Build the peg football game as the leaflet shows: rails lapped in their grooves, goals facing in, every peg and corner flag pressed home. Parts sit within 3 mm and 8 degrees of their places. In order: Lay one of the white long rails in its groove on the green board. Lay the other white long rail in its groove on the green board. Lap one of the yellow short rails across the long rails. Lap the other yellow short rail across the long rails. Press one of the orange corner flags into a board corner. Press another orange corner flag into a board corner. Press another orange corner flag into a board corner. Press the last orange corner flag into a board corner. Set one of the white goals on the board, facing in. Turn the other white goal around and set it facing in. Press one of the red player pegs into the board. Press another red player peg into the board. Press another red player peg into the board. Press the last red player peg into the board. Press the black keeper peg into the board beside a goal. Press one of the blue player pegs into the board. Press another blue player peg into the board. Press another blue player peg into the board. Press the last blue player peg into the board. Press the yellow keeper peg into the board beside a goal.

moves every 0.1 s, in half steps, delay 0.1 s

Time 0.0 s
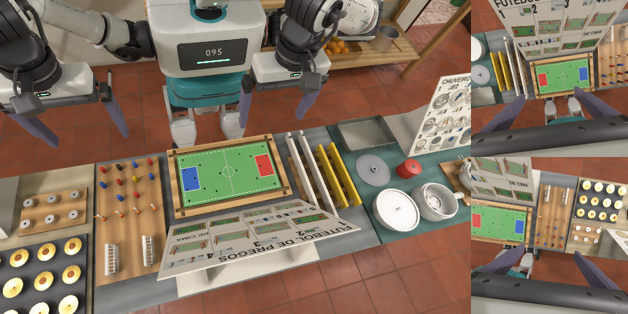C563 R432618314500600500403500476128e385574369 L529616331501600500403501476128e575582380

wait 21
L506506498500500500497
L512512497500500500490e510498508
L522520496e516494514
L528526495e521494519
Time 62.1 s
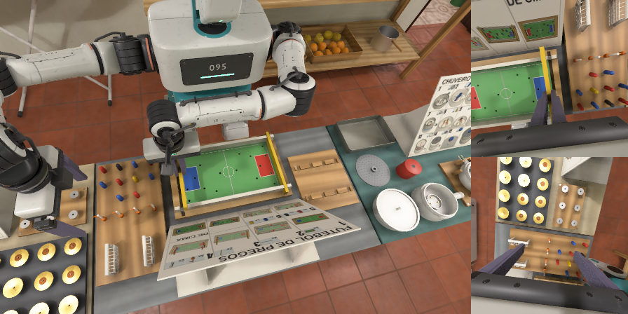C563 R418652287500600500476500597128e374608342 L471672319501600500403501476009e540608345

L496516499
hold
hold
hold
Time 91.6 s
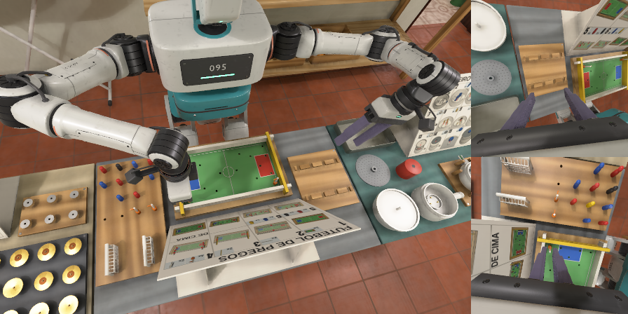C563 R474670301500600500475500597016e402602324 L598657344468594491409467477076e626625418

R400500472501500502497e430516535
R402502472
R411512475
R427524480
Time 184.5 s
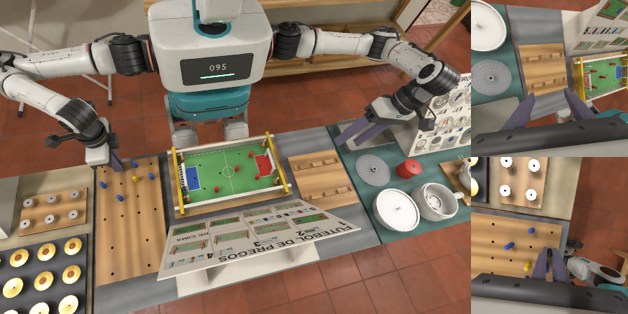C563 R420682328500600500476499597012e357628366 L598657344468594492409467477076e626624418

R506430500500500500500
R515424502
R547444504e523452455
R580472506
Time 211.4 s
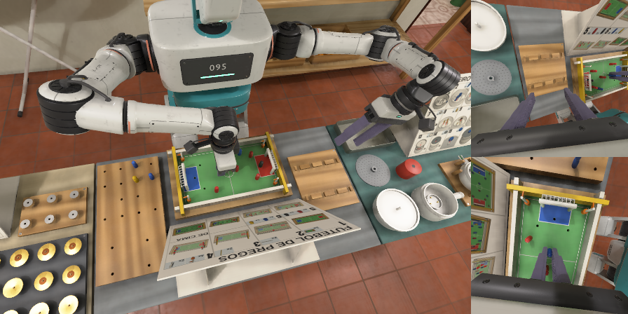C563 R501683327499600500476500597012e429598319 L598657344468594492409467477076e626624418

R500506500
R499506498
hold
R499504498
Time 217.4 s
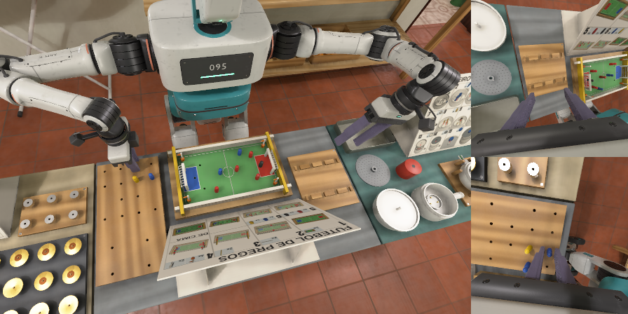C563 R432687330500600499476501597019e362622356 L598657344468594492409467477076e626624419

hold
hold
hold
R500492500
R500480500
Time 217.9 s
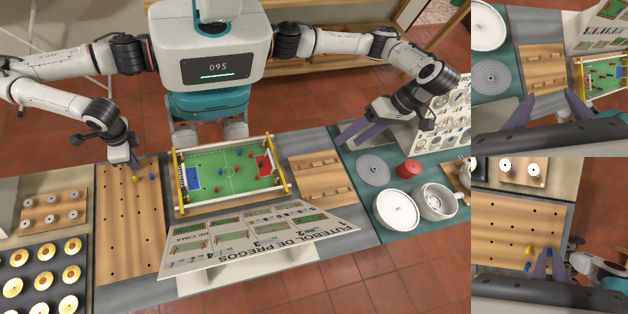C563 R432686330500600500475500597012e362622356 L598657344468594492409467477076e626624419

R500466500
R502452499
R502436499e507474494
R508428500
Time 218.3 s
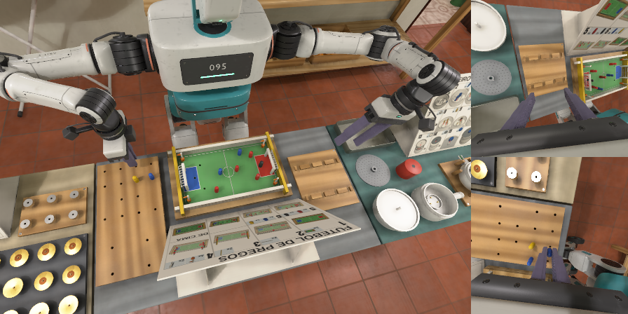C563 R432677330500600499475501597012e362620356 L598657344468594492409467477076e626624419

R538442503
R567466505
R584486507e563436438
R589496508
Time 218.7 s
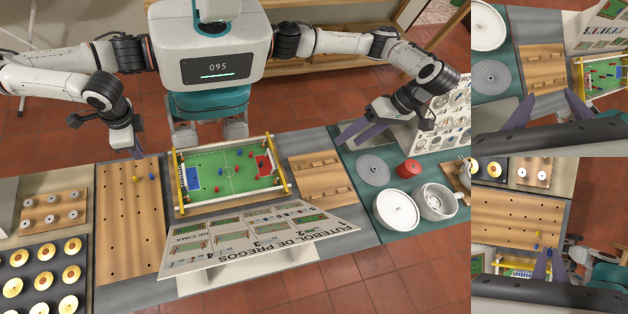C563 R442667331499600499475500597012e368611348 L598657344468594492409467477076e626624419

R591500509
R593502509
R593502507e587460453
R593502507
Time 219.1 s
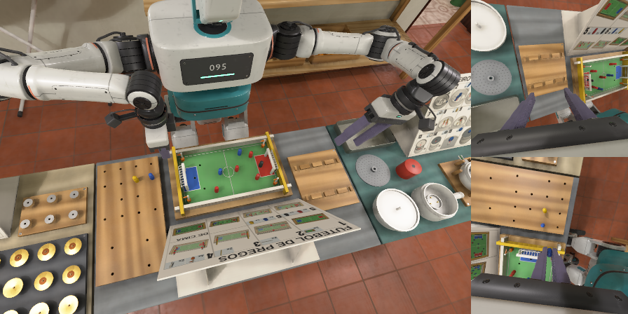C563 R462667332499600500475500597012e385599335 L598657344468594492409467477076e626624418

R593504507
R586510507
R561534505e562496478
R533558502
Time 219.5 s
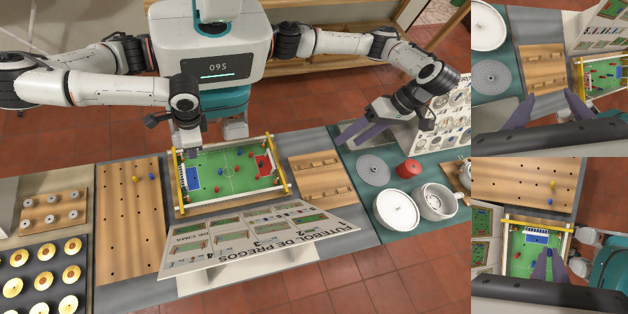C563 R481668334499600500475500597012e406592326 L598657344468594492409467477076e626624418

R514560498
R504552499
R500536500
R502522499
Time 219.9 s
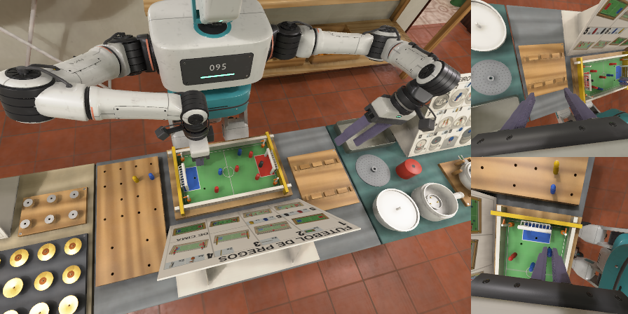C563 R484680334500600500476500597012e412596322 L598657344468594492409467477076e626624418

R500510500
R500504500
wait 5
R502502499
R502504499
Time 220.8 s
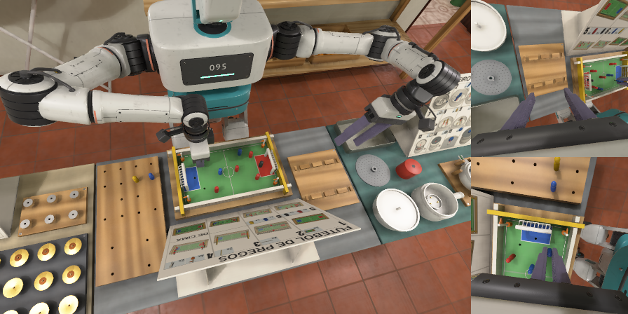C563 R484682334500600499475500597012e412597322 L598657344468594492409467477076e626624418

R500506500
R500506500
R500504500
R500504500
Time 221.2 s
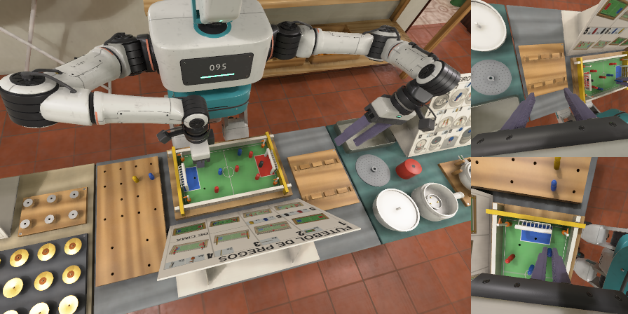C563 R484684334500600500475500597012e413598321 L598657344468594492409467477076e626624418

R500504500
hold
hold
R500504500
R500508500
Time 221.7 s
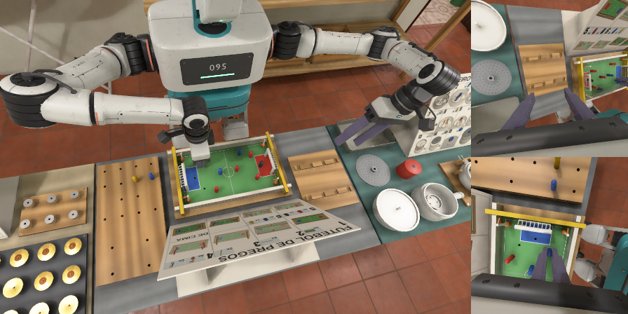C563 R484684334500600499476501597012e413598321 L598657344468594491409467477076e626624418

R500510500
hold
R500510500
hold
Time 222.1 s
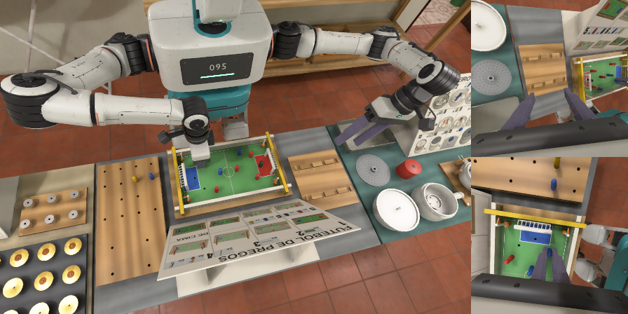C563 R484685334500600499476501597012e413598321 L598657344468594491409467477076e626624418

R500510500
hold
R500512500
hold
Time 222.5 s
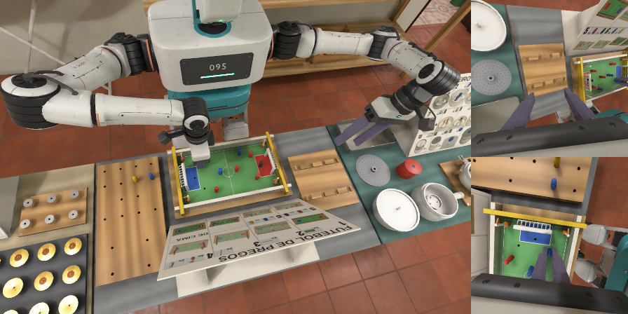C563 R484685334500600499476501597012e413598321 L598657344468594491409467477076e626624419

hold
R500508500
R500510500
hold
hold
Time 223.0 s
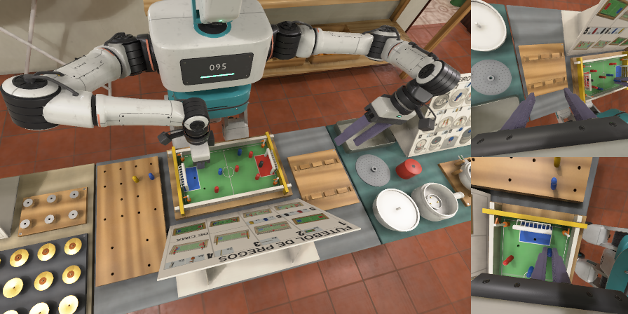C563 R484686334500600499476501597012e413599321 L598657344468594491409467477076e626624419

R500498500500500500514
R500498500502500499508
hold
hold
hold
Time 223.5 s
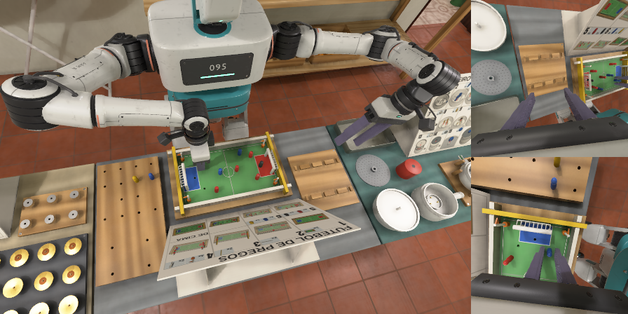C563 R484685334500600500476500597026e413599321 L598657344468594491409467477076e626624418

hold
hold
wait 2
R500490500
R500478500
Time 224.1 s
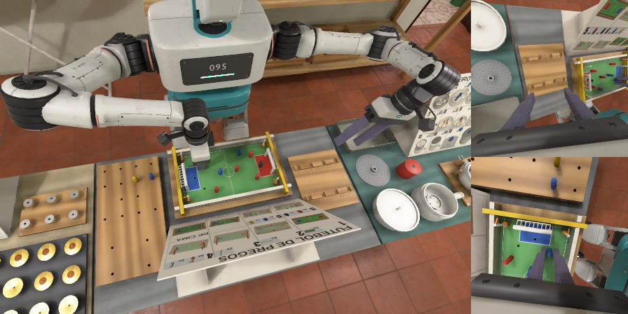C563 R484685334500600500476500597020e412599321 L598657344468594492409467477076e626624418

R502462499
R498452499500500500504
R482446492
R462448487
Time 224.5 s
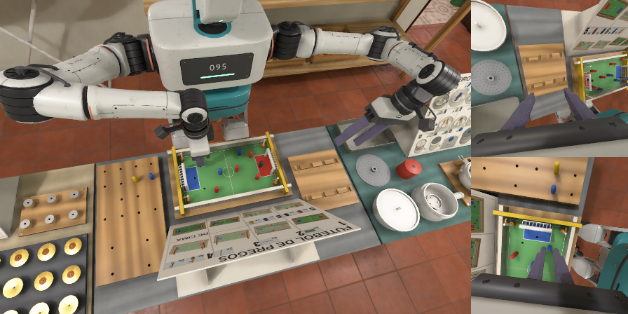C563 R483676333500600500475500597020e411596323 L598657344468594492409467477076e626624418

R438468477
R418490470e415516532
R409500466
R407500466
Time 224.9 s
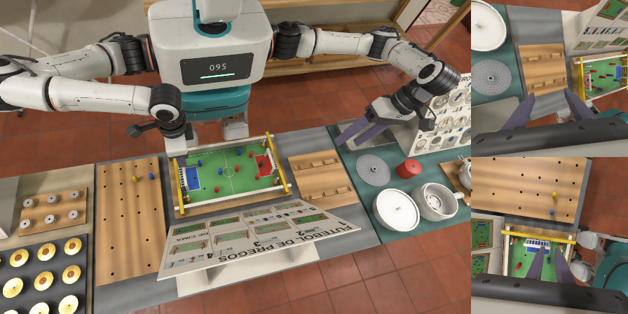C563 R469670328501600500475500597024e396597328 L598657344468594491409467477076e626624419

R405500467
R411506469
R436534477499500504504
R465560486e478526512
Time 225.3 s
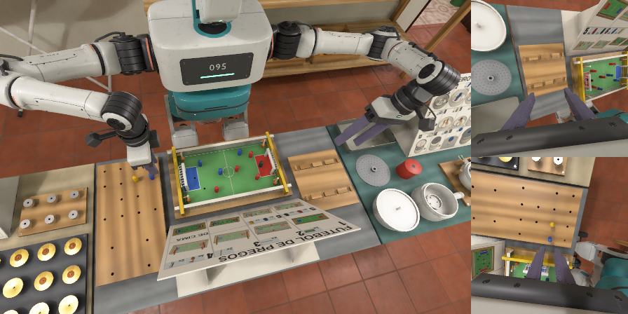C563 R448673321501600500476500597024e375608340 L598657344468594491409467477076e626624419

R486564493
R497554497498500501497
R500540500
R500524500500502500500
